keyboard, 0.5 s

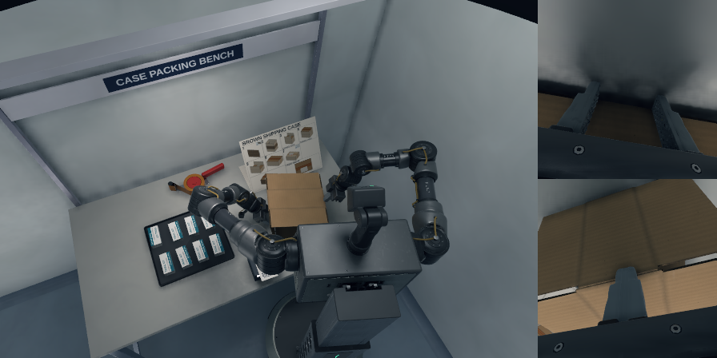R 289 1455 858, -35 94 -1, 3 0 -100, 0. L 33 1628 850, 55 84 1, -2 0 100, 60. Base. Camera 1649, 1 83 55, 100 -2 0

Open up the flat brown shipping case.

R> d20 f15 s1 i12 q8 j9 L> a14 r5 l3
